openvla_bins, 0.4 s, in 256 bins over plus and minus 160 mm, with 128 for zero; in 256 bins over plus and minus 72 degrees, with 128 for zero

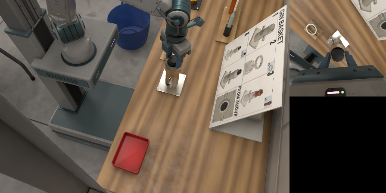R 106 -134 911, 4 49 87, 55 71 -43, 48. Camera 889, -4 -49 -87

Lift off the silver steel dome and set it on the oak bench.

128 128 128 132 170 202 110
